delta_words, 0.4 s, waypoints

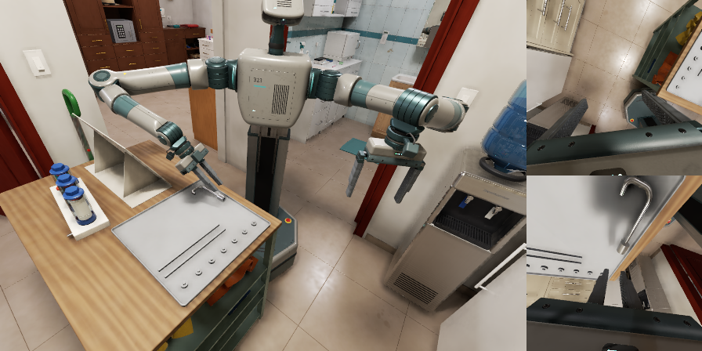R -139 615 744, 64 76 -13, 39 -17 90, 26. L 351 429 520, 0 100 0, -99 0 11, 128. Base. Camera 727, 5 60 80, 100 -8 0

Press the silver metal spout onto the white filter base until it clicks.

R right 28 down 12 away 42 tipnear 7 cw 1 tipright 17 open 1 L right 0 B500500500
